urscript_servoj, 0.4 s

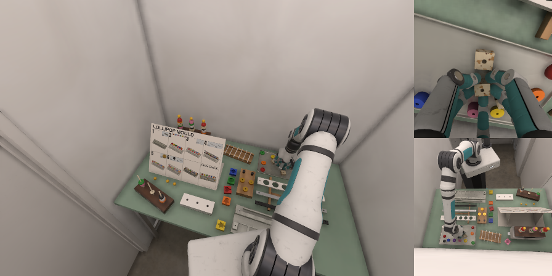R joints 36 56 84 0 39 -63, 550 -359 23, 1 0 -100, 90 44 1, 23, tips 0 -19 147, 19 -7 147, 11 15 147, -12 17 148, -20 -6 147. Torso joints 780. Base. Camera 23 173 878, 69 -10 -72, -14 -99 0
servoj([0.6351, 0.9816, 1.4636, 0.0081, 0.6894, -1.1011])
rq_move(218)
set_thumb([0.000, -0.019, 0.147])
set_index([0.019, -0.007, 0.147])
set_middle([0.011, 0.015, 0.147])
set_ring([-0.012, 0.017, 0.148])
set_little([-0.020, -0.006, 0.147])
set_torso([0.780])
set_base([0.000, 0.000, 0.0000])

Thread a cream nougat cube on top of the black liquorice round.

servoj([0.6345, 0.9061, 1.5064, 0.0081, 0.7222, -1.1089])
rq_move(242)
set_thumb([0.000, -0.009, 0.142])
set_index([0.005, -0.001, 0.140])
set_middle([0.002, 0.005, 0.140])
set_ring([-0.003, 0.002, 0.140])
set_little([-0.004, -0.001, 0.139])
set_base([0.000, 0.000, 0.0004])
